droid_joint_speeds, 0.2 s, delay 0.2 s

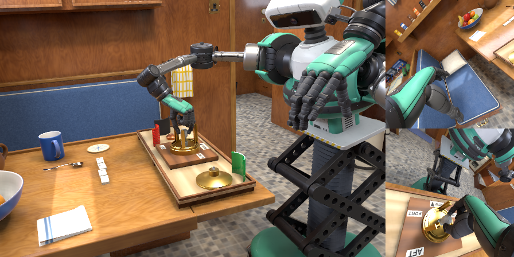R joints 109 38 -100 79 130 -98 -110, 495 -151 117, 0 -1 -100, -88 48 -1, 10, tips 15 29 124, 16 64 125, 6 44 70, -10 40 62, -21 40 56. L joints 27 67 35 124 77 -109 20, 410 400 300, 0 0 -100, -100 0 0, 96, tips 15 12 123, 21 -106 124, 4 -106 125, -13 -107 122, -28 -104 102. Torso joints 155. Base. Camera 807 832 471, -31 -89 -32, -94 35 -5

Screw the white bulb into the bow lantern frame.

[0.13, 0.76, -0.10, 0.93, -0.44, 1.33, 1.94, 1.00, 0.000, 0.000, 0.000, 0.000, 0.000, 0.000, 0.000, 0.000, -0.005, 0.000, 0.000, 0.000, 0.000, 0.000, 0.000, 0.00, 0.01, -0.01, 0.00, 0.00, 0.00, 0.01, 0.00, 0.000, 0.000, 0.000, 0.000, 0.000, 0.000, 0.000, 0.000, 0.000, 0.000, 0.000, 0.000, 0.000, 0.000, 0.000, 0.000, 0.000, 0.000, 0.00]
